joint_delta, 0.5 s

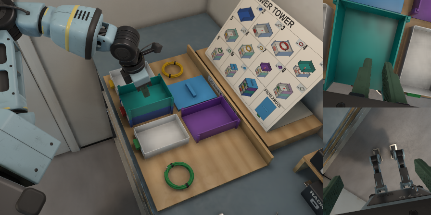R joints 149 3 -65 85 -62 115 -85, 364 33 1188, 0 0 -100, 0 -100 0, 110. L joints 75 134 -56 119 109 -63 30, 263 609 974, 17 13 -98, 60 -80 -1, 18. Torso joints 355. Camera 466 34 1644, -15 61 -78, 97 25 0

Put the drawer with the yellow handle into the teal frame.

L550501372283575389227548
